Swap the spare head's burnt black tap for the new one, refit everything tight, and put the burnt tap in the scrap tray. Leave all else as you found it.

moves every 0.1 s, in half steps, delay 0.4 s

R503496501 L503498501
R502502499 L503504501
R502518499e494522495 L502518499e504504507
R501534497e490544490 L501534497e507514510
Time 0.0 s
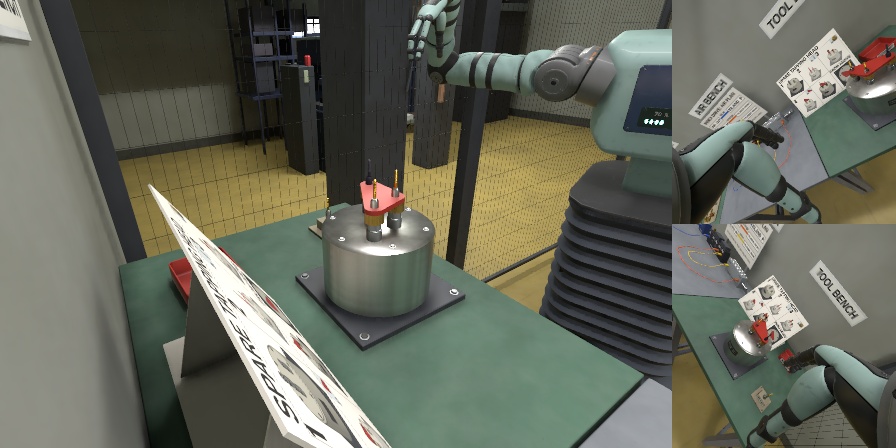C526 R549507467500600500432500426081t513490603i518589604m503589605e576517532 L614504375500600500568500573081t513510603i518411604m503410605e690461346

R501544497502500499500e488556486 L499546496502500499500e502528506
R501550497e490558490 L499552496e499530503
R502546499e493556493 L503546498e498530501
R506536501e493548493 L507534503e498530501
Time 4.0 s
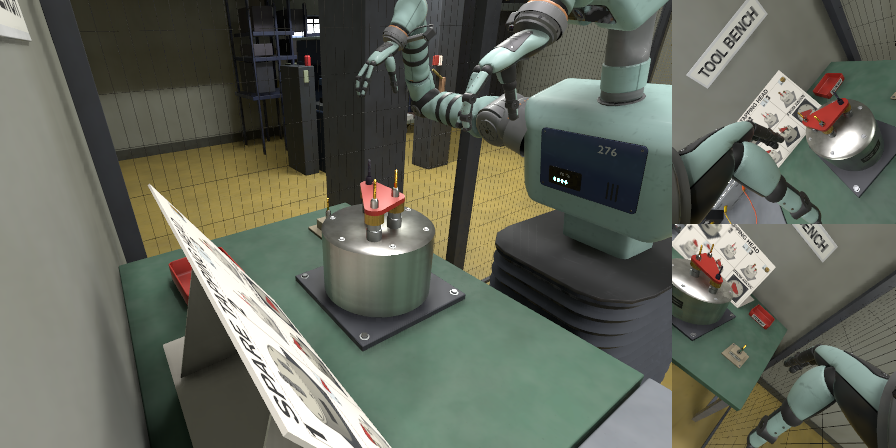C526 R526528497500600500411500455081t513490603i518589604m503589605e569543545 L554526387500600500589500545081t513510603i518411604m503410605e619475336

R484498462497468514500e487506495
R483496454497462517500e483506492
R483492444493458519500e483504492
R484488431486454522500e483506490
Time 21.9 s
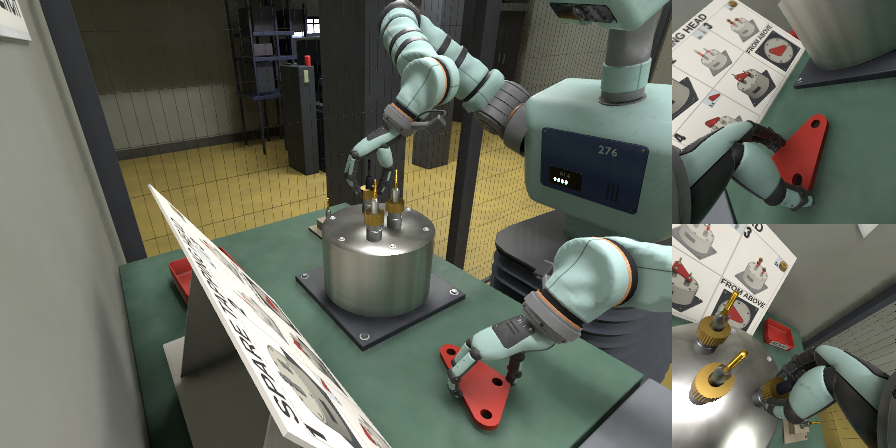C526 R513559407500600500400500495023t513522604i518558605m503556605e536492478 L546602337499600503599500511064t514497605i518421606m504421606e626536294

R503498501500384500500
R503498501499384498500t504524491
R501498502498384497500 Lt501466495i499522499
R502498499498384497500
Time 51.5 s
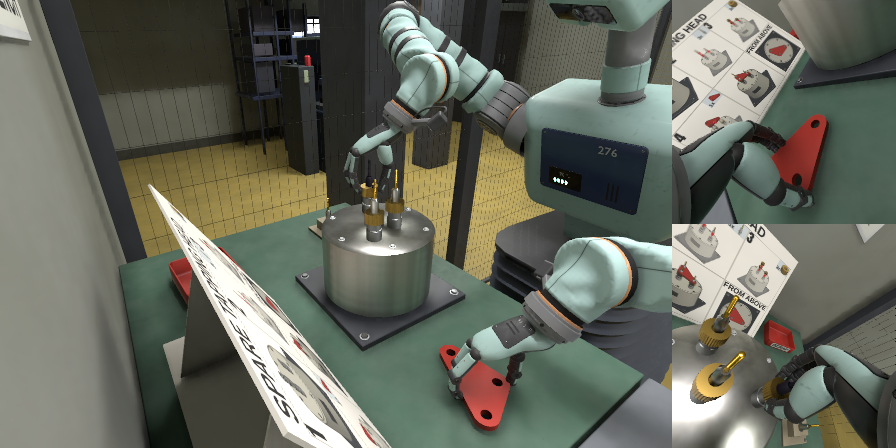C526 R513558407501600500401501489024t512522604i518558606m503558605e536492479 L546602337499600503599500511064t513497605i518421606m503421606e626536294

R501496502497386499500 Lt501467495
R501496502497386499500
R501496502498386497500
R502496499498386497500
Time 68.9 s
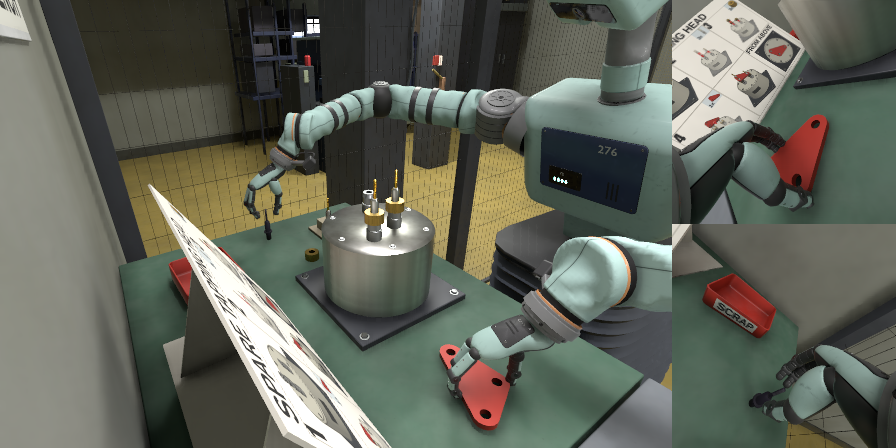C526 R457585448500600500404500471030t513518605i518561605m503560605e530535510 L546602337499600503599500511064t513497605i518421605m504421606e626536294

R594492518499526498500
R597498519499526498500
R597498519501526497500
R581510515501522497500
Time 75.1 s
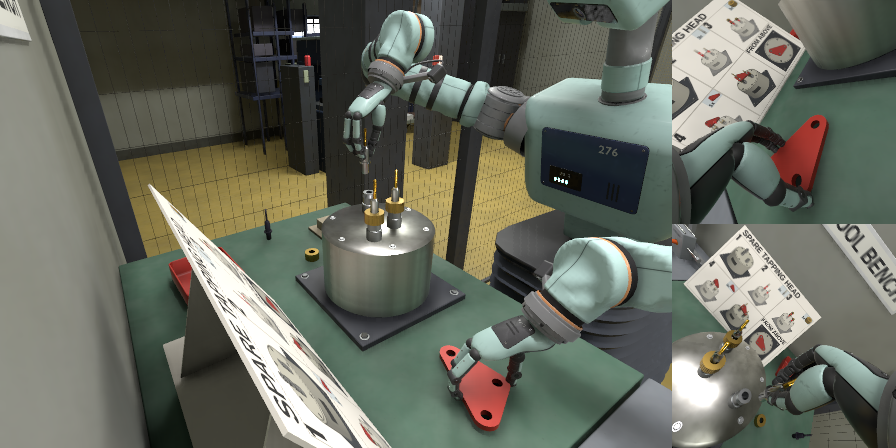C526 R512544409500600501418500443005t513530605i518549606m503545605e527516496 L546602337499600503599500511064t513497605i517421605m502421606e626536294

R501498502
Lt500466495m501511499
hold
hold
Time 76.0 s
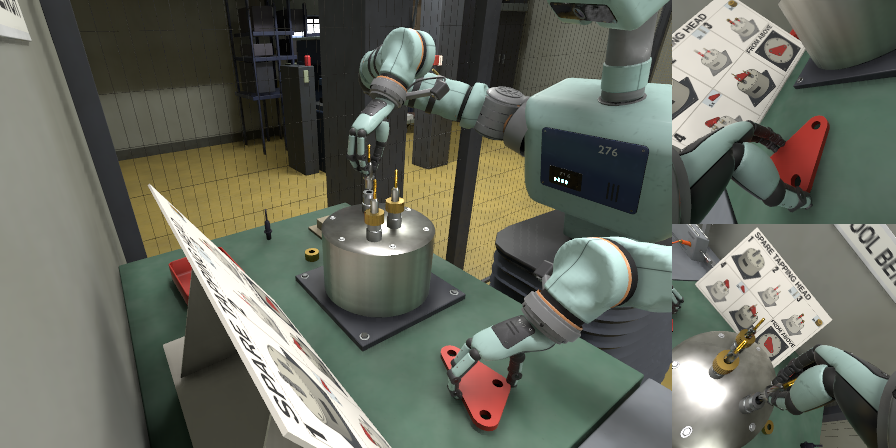C526 R513549407500600501420500440005t513530605i518549606m503545605e526519494 L546602337499600503599500511064t511497605i518421605m503420605e626536294

R501500502
R501500502
R500500500
R498498501 Lt504467495
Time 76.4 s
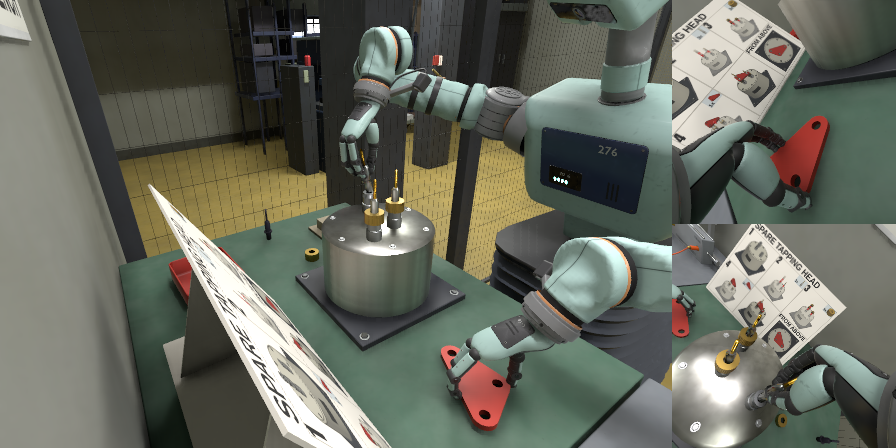C526 R511551407519598501421516440005t513530605i518549606m503545605e525520494 L546602337499600503599500511064t511497605i518421605m503420605e626536294

R498498501
hold
R501498502
R501498502501500504500
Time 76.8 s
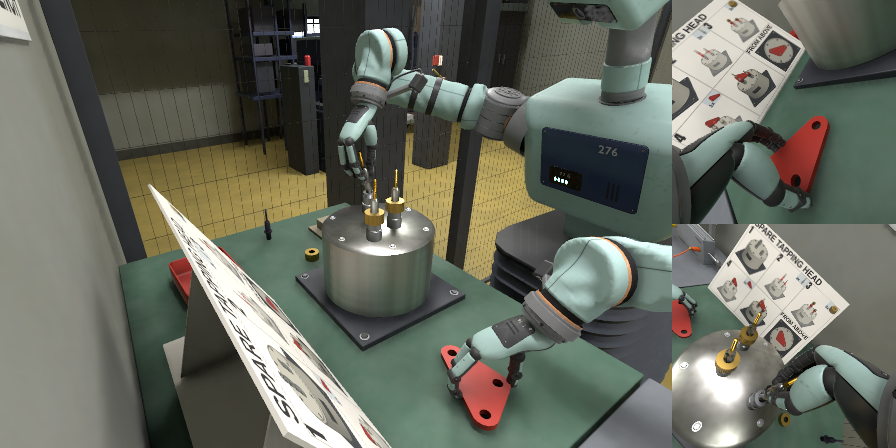C526 R511551407521598501422517440005t513530604i518549606m503545605e525521494 L546602337499600503599500511064t511497605i518421605m503420605e626536294

R503498501500500507500
R506498501499500513500
R508498502498500516500
R511500502498500516500
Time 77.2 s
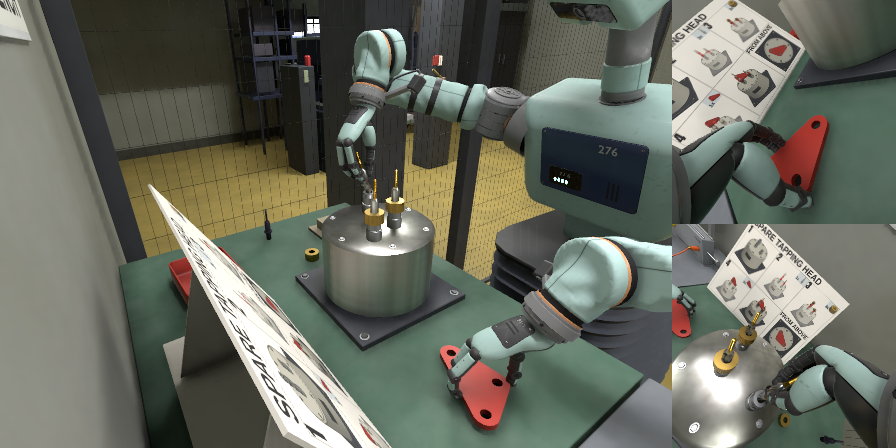C526 R510552407521598501422517440005t514530604i519549606m503545605e525521494 L546602337499600503599500511064t512497605i518421605m503421605e626536294

R513502501500500517500
R513502501500500514500
R510504500499500513500
R506506501
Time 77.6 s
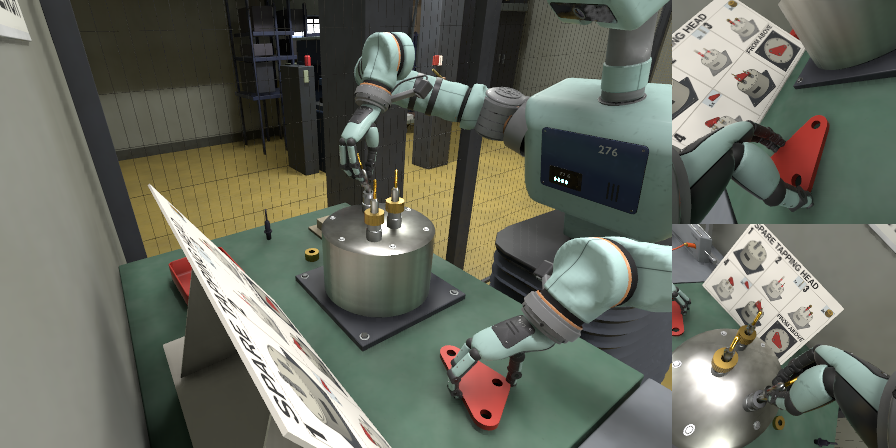C526 R511552407514599501421511440005t514530604i519549606m503545605e525521495 L546602337499600503599500511064t512497605i518421605m503421605e626536294

R504510502501500502500
R501512502
R500510500
R500506500
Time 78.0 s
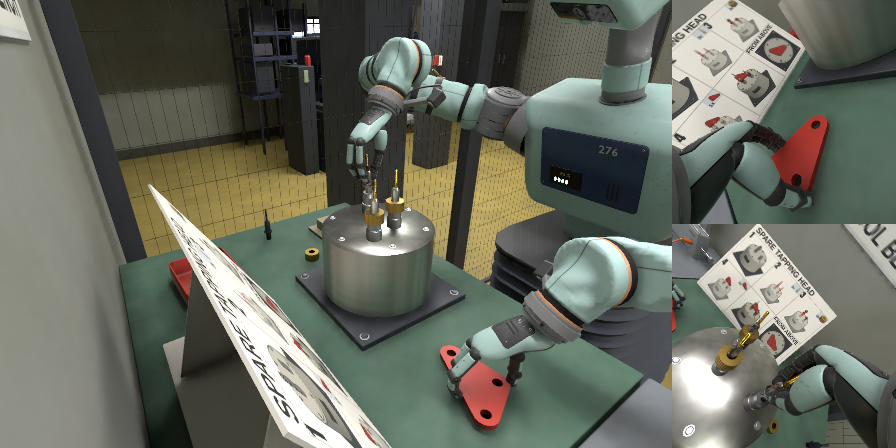C526 R513553407501600500420500440004t514530604i519549606m504545605e526521495 L546602337499600503599500511064t512497605i518421605m503421605e626536294

R502504499
hold
hold
Rt501508498i499493498m500501500
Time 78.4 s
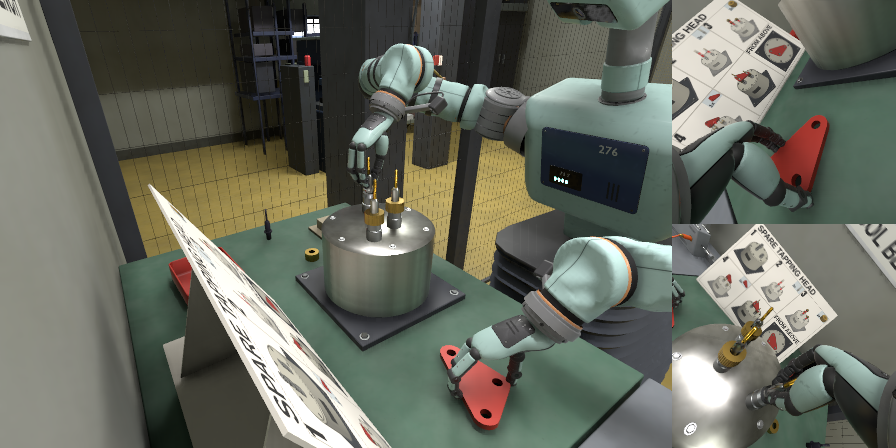C526 R513555407500600500420500440005t514530604i518549606m504545604e525522495 L546602337499600503599500511064t512497605i518421605m503421605e626536294

Rt500503499i500498499m500501500
Rt500499500i500501500
Rt500499500i500502500m500501500
Rt500499500i500502500m500502500
R501498502t501498500i500503500m500503500
Rt500495500i500506500m500508501
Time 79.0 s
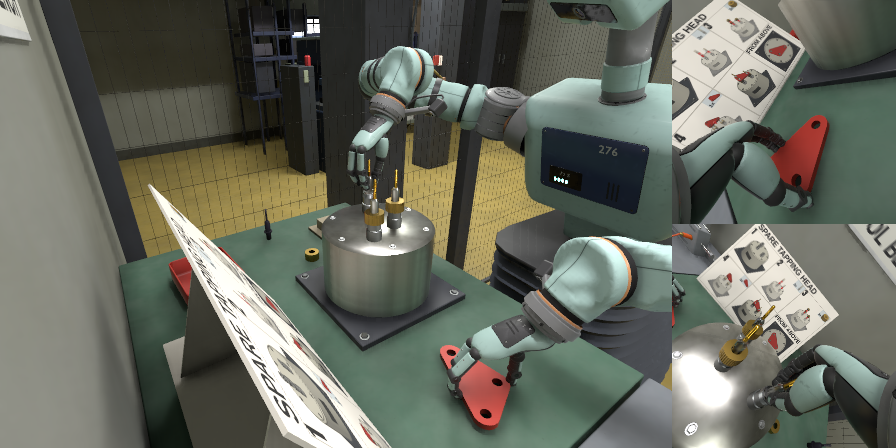C526 R513556407500600500420500440006t513528605i518549606m504545604e525522495 L546602337499600503599500511064t512497605i518421605m503421605e626536294

Rt500489499i500510500m500513501
Rt499492500 Lt504466495
Rt499496500i499505500m500507500
hold
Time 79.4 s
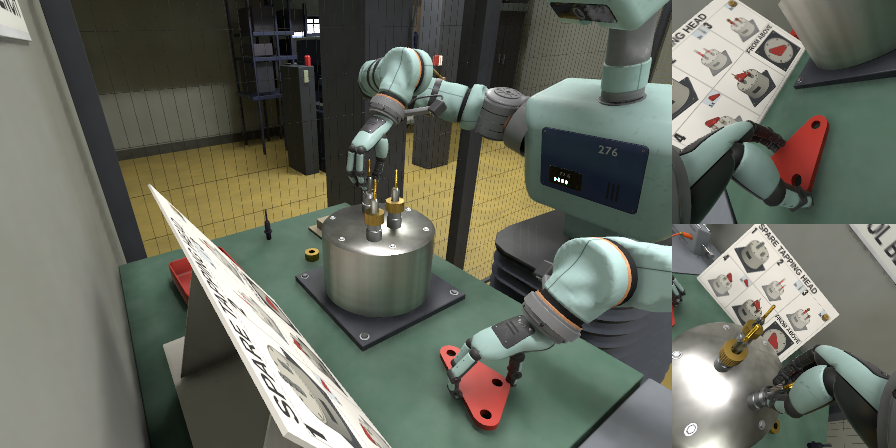C526 R513556407500600500420500440011t514526605i518552606m503548604e525522495 L546602337499600503599500511064t512497605i518421605m503421605e626536294

hold
R503494501
R503478501
R503458501t500499500i500502500m500502500 Lt501466495
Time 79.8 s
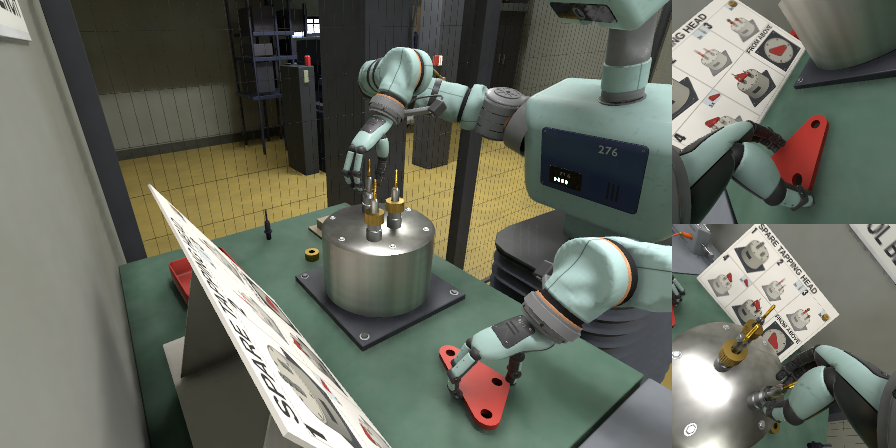C526 R513556407500600500420500440030t513518605i518561606m503560605e525522495 L546602337499600503599500511064t514497605i518421605m503421605e626536294

R501434502t500496500i500504500m500504500
R501420504500498500500t500498500i500501500m500502500
R489434512498486501500t500495500i500504500m500505500
R473460521498474501500
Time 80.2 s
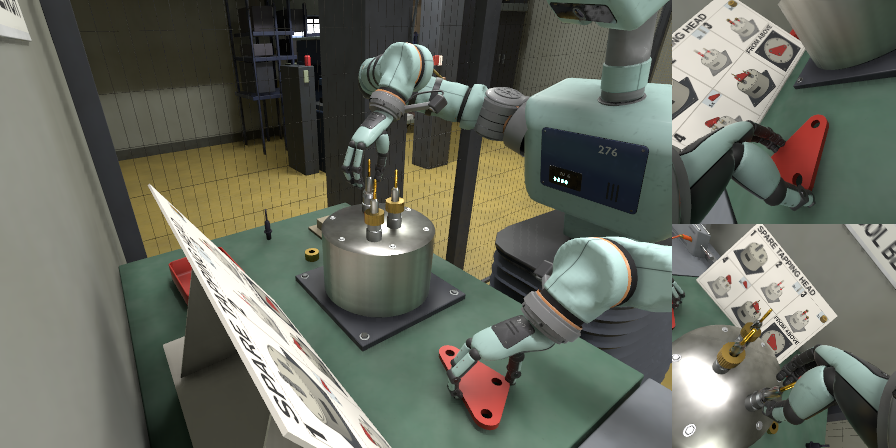C526 R513553407500600500420500440030t513518605i517561606m503560605e525521495 L546602337499600503599500511064t514497605i518421605m503421605e626536294

R462486526500468500500m500503500
R459504528501464502500
R459510528501464502500t500498500i500502500m500502500
R460510527500464500500 Lt500466495
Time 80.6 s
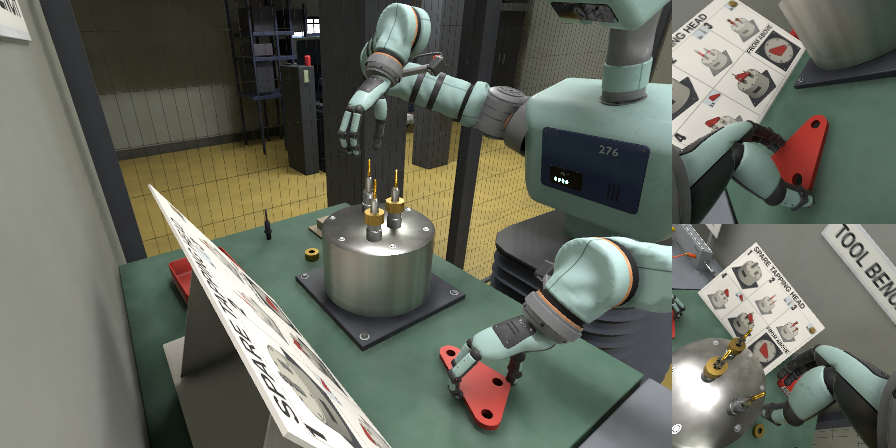C526 R511539409500600500425500434038t512514605i518564606m503565605e527516496 L546602337499600503599500511064t514497605i518421605m503421605e626536294

R460510527500462500500
R460512527498462501500t500498500i500502500m500502500
R460518527498464501500t500496500i500504500m500503500
R461528529501464502500m500503500
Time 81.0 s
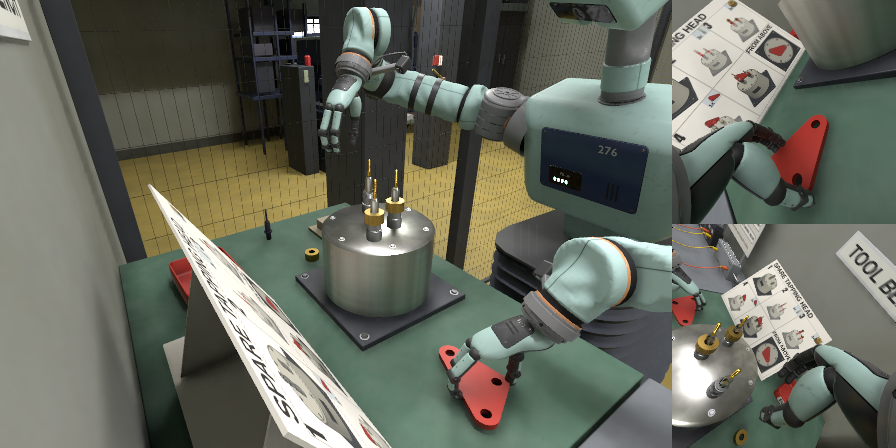C526 R501540414500600500445500416043t512512605i518567606m503567605e528522501 L546602337499600503599500511064t514497605i518421605m503421605e626536294

R462544526501464502500
R464560525500466500500
R474580518500476500500
R485596510501486502500
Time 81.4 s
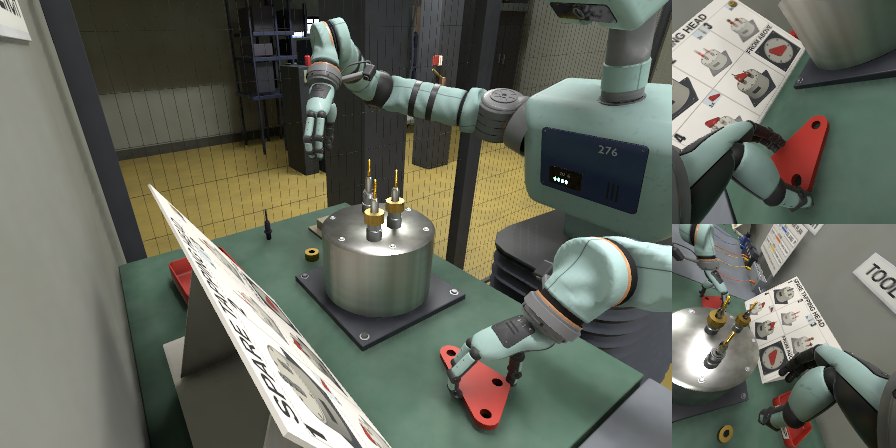C526 R492544420500600499471499404049t512509605i518570606m503570605e527528504 L546602337499600503599500511064t512497605i518421605m503421605e626536294

R496602505501494502500
R501602502
R503600501
R503592501
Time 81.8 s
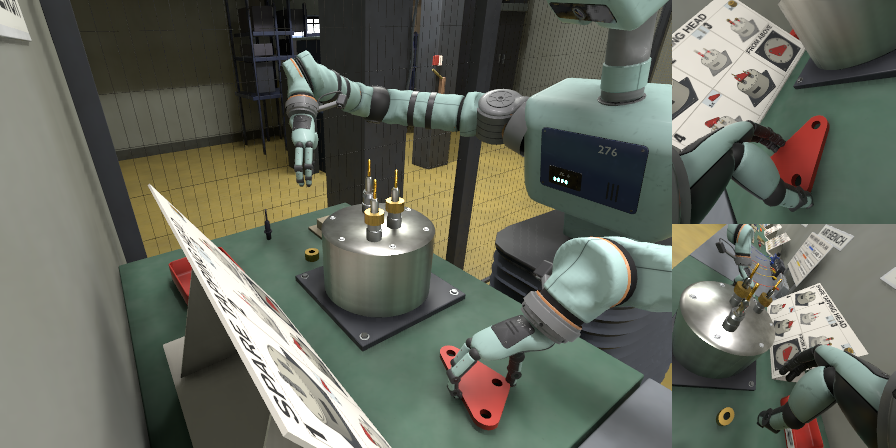C526 R484560425500600499493499400051t512507605i518571606m503571605e526537503 L546602337499600503599500511064t512497605i518421605m503421605e626536294

R504568499
R503544501
R503520501
hold
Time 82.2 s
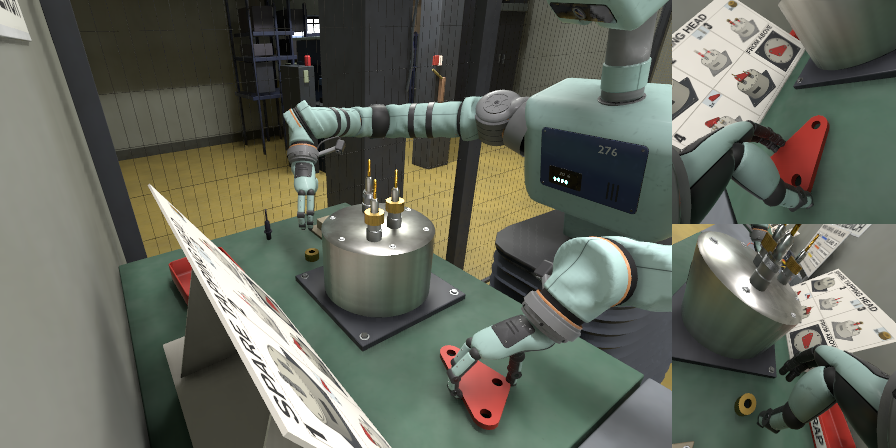C526 R484584425500600499494500400052t512507605i518571606m503571605e527548505 L546602337499600503599500511064t512497605i518421605m503421605e626536294

hold
R503506501e498500497
R504518502t500502500i500499500m500497500
R504526502t501502500m500499500
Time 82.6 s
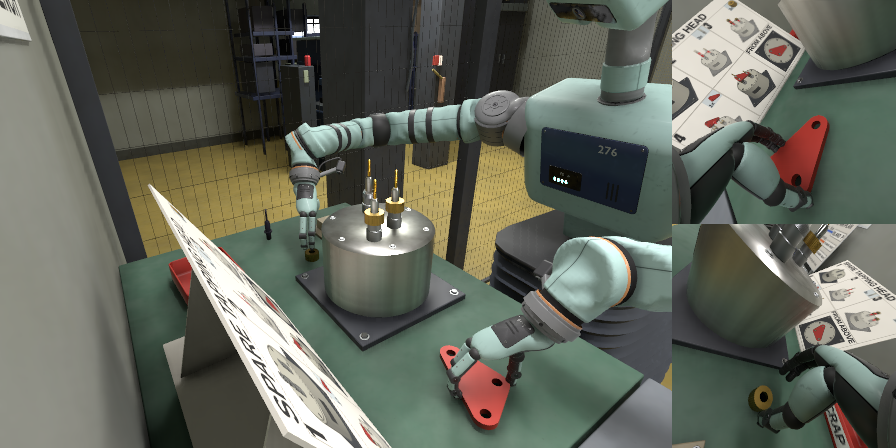C526 R484593425500600499494499400052t512507605i518571606m503571605e528554506 L546602337499600503599500511064t512497605i518421605m503421605e626536294

R505530504501498502500t501508500i500496500m500498500
R505526504t501500500i500501500m500499500
R502518503500500500500t500505500i500497500m500497500
R502510503t500498500i500499500m500499500
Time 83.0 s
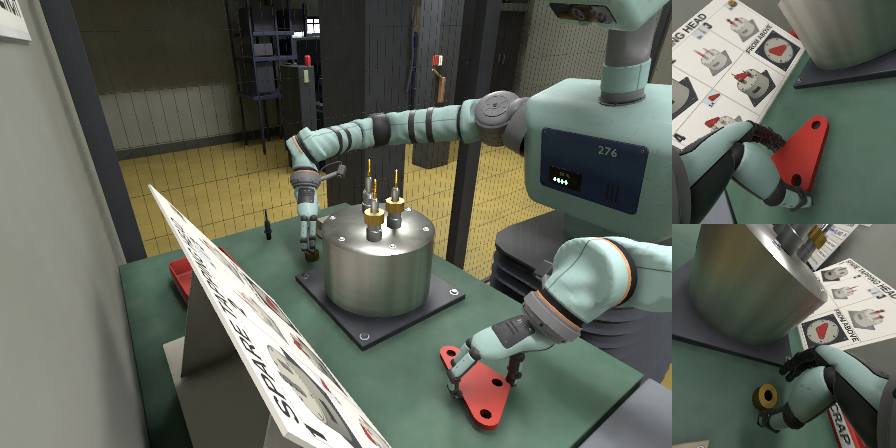C526 R484595425500600500494500400051t512508605i518571606m503571605e528554506 L546602337499600503599500511064t512497605i518421605m503421605e626536294

hold
hold
Rt500502500i500497500m500497500 Lt503467495
Rt500504500i500495500m500495500
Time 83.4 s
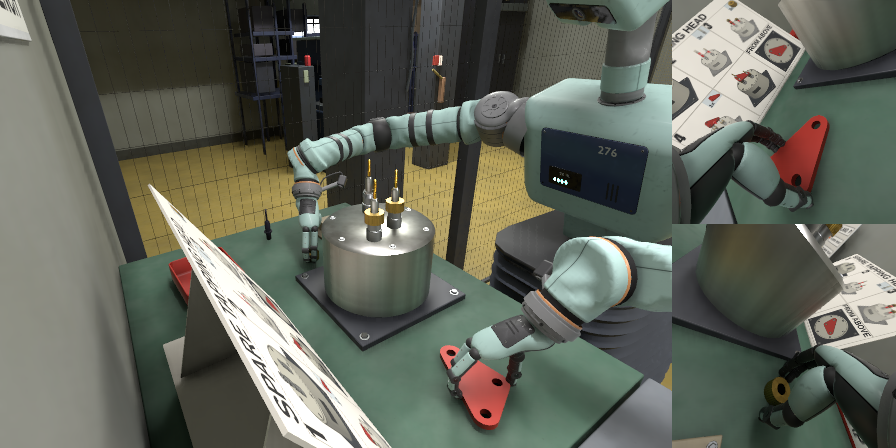C526 R484602426500600500495500400044t513512605i518569606m503568605e529557506 L546602337499600503599500511064t512497605i518421605m503421605e626536294

Rm500495500
Rt500505500i500494500m500495500
Rt500505500i500494500m500495500
Rt500505500i500493500m500495500
Rt500505500i500493500m500495500
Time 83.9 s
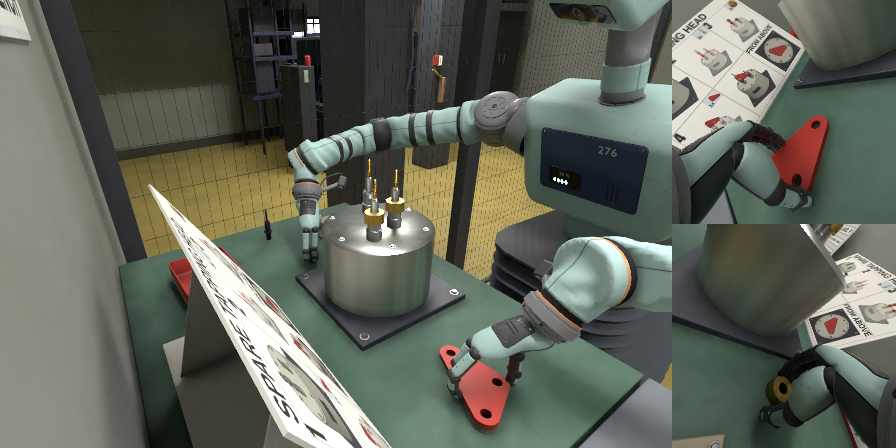C526 R484602426500600500495500400040t513513605i517565606m503565605e529558506 L546602337499600503599500511064t513497605i518421605m503421605e626536294

Rt500505500i500493500m500495500
Rt500501499i500498499m500495500
Rt500505499i500496499m500499500
Rt500512497i500493498m500498499
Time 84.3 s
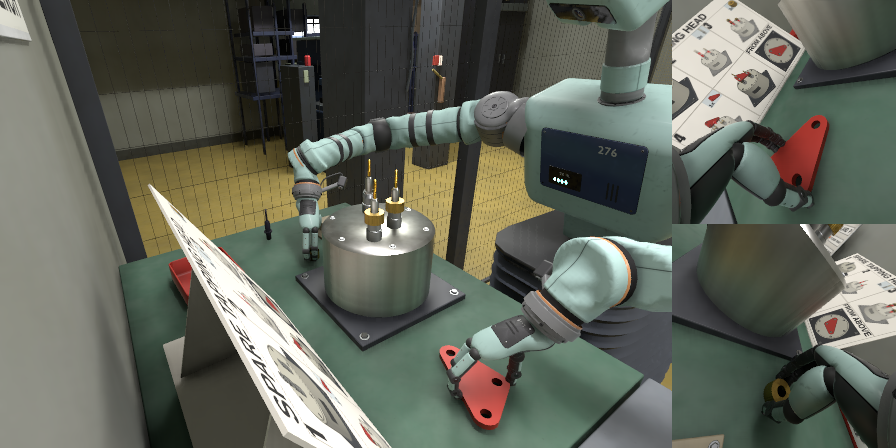C526 R484602426500600500495500400028t513518605i517558606m503559605e529558506 L546602337499600503599500511064t513497605i518421605m503421605e626536294

Rt501519495i500489497m500497498
Rt501519495i499488496m500495498
Rm500494498
hold
hold
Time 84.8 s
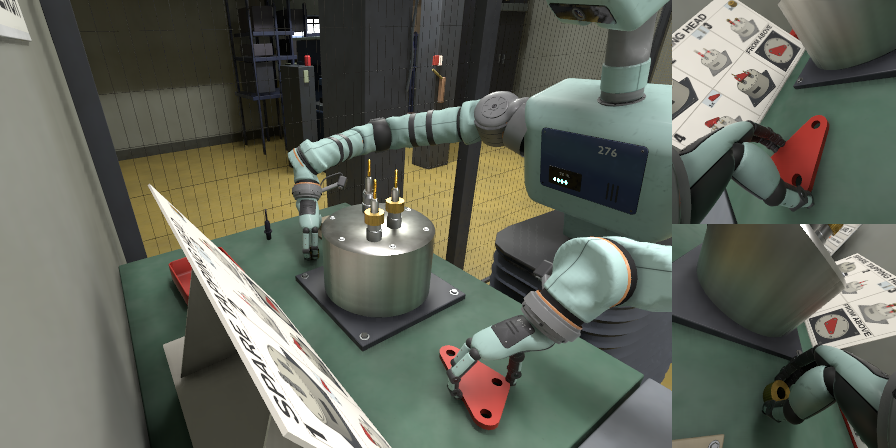C526 R484602426500600500495500400024t513519605i518555606m503557606e529558506 L546602337499600503599500511064t513497605i518421605m503421605e626536294

R502480499
R502462499
R503446501
R503432501
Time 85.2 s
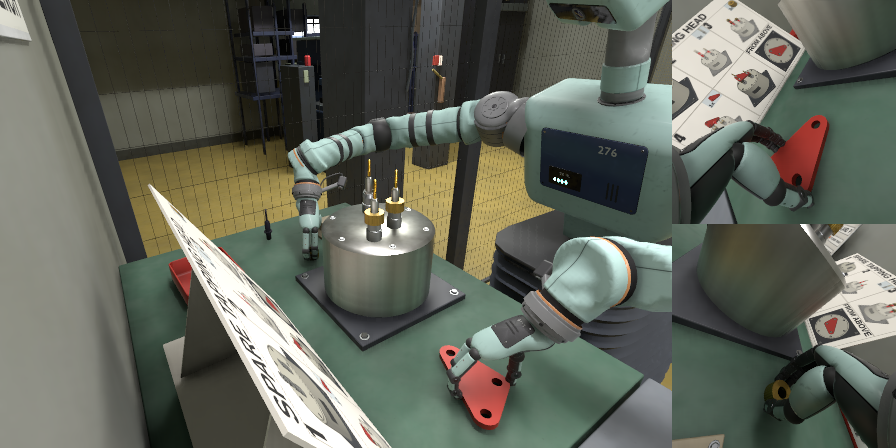C526 R484602426500600500495500400023t513520604i517555605m503557605e529558506 L546602337499600503599500511064t513497605i518421605m503421605e626536294

R503418501
R503404501
R504398499
R503398501
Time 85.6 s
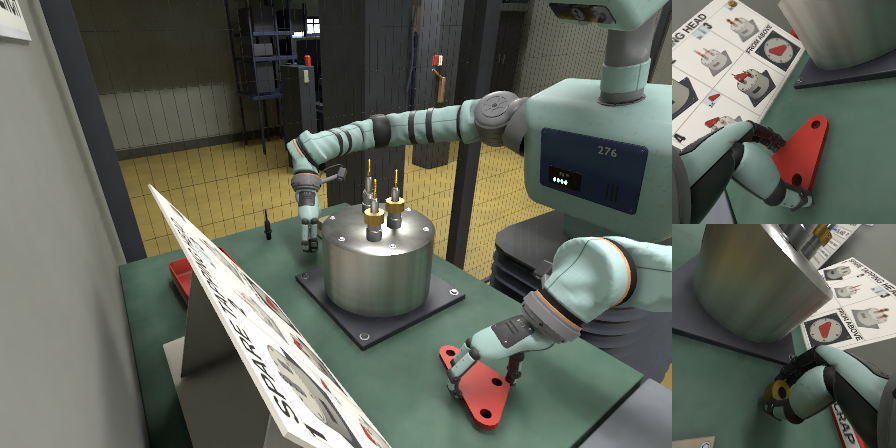C526 R484595426500600500495500400023t513520604i517555605m503557605e529554506 L546602337499600503599500511064t513497605i518421605m503421605e626536294

R503400501
R504400499
R511400495500496500500
R519402489500490500500
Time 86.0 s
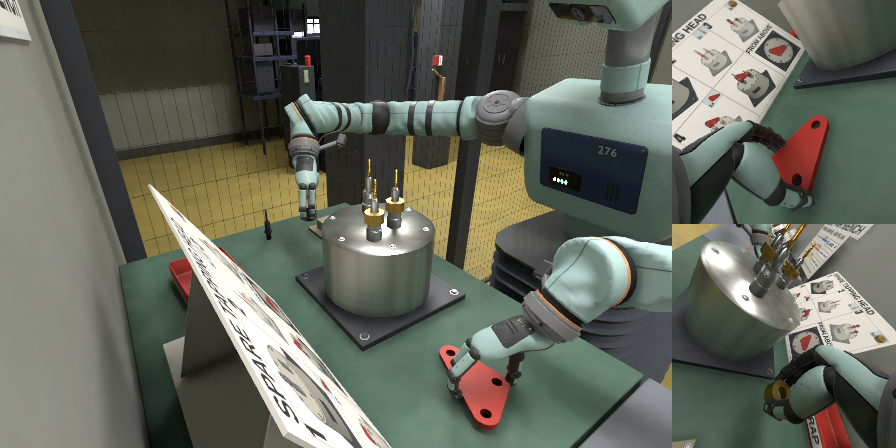C526 R484575426500600500495500400023t513520604i517555605m503557605e527545506 L546602337499600503599500511064t513497605i518421605m503421605e626536294

R534412479500482500500 Lt501467495
R549426469500476500500
R560448464500470500500
R563466462500468500500
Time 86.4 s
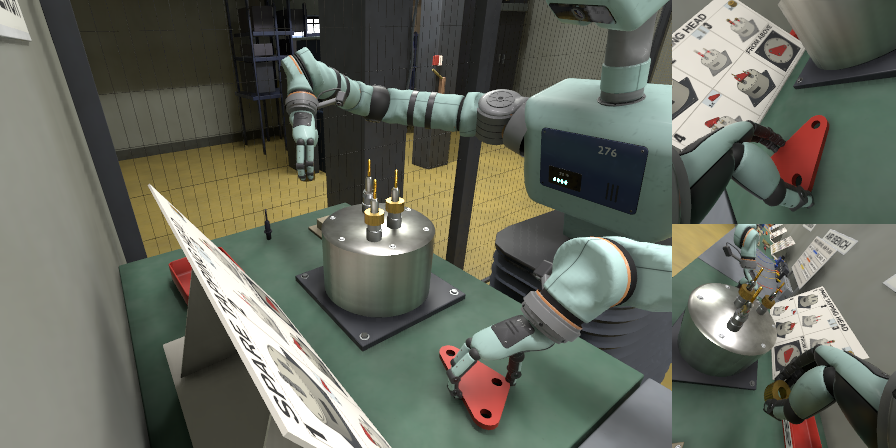C526 R485554425500600500496500400023t513520604i517554605m503557605e526535503 L546602337499600503599500511064t513497605i518421605m503421605e626536294

R563480462500466500500
R563490462500466500500
R560498464501468497500
R555502467499472498500
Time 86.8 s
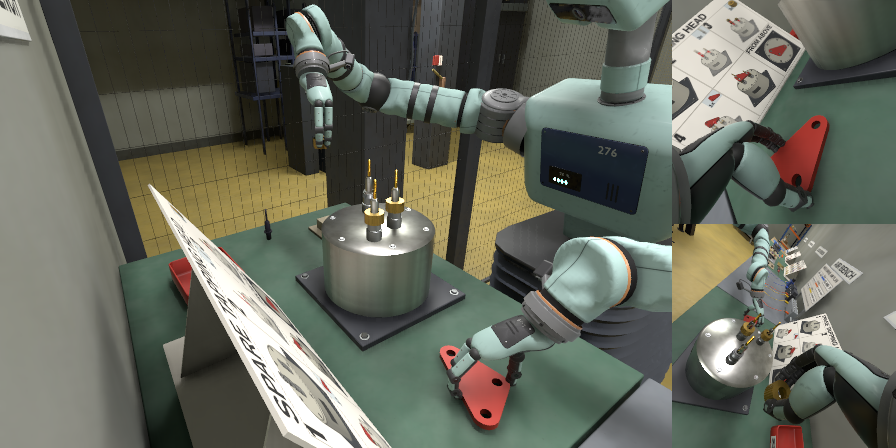C526 R495538419499600500514500401023t513520604i517554605m503557605e524528496 L546602337499600503599500511064t513497605i518421605m503421605e626536294

R539512479500482500500
R520520491500490500500
R508514497
hold
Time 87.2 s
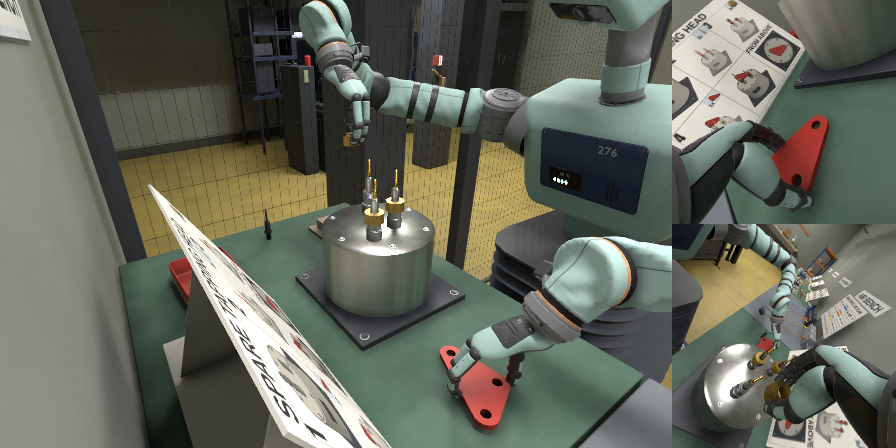C526 R508536410500600500539500408023t513520604i517554605m503557605e522527489 L546602337499600503599500511064t513497605i518421605m503421605e626536294

hold
hold
R502508503500498500500
R501522504500496500500
